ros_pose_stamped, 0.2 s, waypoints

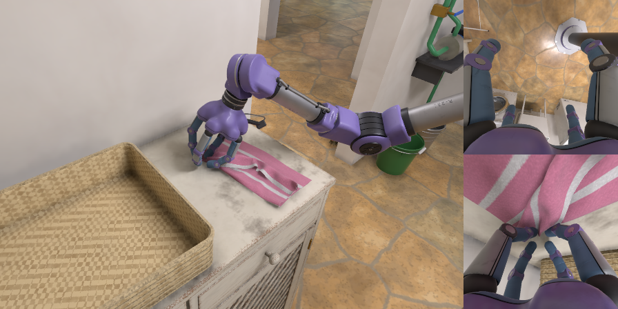R 746 -460 1025, 39 -2 -92, 63 74 25, 29, tips 0 -23 179, 24 1 179, 0 26 179, -27 0 179. L 328 364 1309, 0 0 -100, 0 -100 0, 195, tips 0 110 179, 110 0 179, 0 -110 179, -110 0 179. Camera 851 246 1632, -19 -74 -64, -98 22 4
right_pose: {position: {x: 0.7456, y: -0.4604, z: 1.0251}, orientation: {x: 0.358, y: 0.912, z: 0.064, w: 0.189}}
right_gripper: {position: 0.0286}
right_thumb: {thumb_x: 0.0000, thumb_y: -0.0225, thumb_z: 0.1787}
right_index: {index_x: 0.0244, index_y: 0.0009, index_z: 0.1789}
right_middle: {middle_x: 0.0002, middle_y: 0.0257, middle_z: 0.1793}
right_ring: {ring_x: -0.0266, ring_y: 0.0000, ring_z: 0.1792}
left_pose: {position: {x: 0.3284, y: 0.3636, z: 1.3087}, orientation: {x: 1.000, y: 0.000, z: 0.000, w: 0.000}}
left_gripper: {position: 0.1954}
left_thumb: {thumb_x: 0.0000, thumb_y: 0.1098, thumb_z: 0.1788}
left_index: {index_x: 0.1099, index_y: 0.0000, index_z: 0.1788}
left_middle: {middle_x: 0.0000, middle_y: -0.1099, middle_z: 0.1788}
left_ring: {ring_x: -0.1099, ring_y: 0.0000, ring_z: 0.1788}

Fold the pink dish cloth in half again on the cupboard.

right_pose: {position: {x: 0.7431, y: -0.4638, z: 1.0221}, orientation: {x: 0.358, y: 0.912, z: 0.064, w: 0.189}}
right_gripper: {position: 0.0199}
right_thumb: {thumb_x: 0.0000, thumb_y: -0.0185, thumb_z: 0.1791}
right_index: {index_x: 0.0193, index_y: -0.0001, index_z: 0.1789}
right_middle: {middle_x: 0.0002, middle_y: 0.0197, middle_z: 0.1793}
right_ring: {ring_x: -0.0205, ring_y: 0.0000, ring_z: 0.1792}
left_pose: {position: {x: 0.3285, y: 0.3635, z: 1.3087}, orientation: {x: 1.000, y: 0.000, z: 0.000, w: 0.000}}
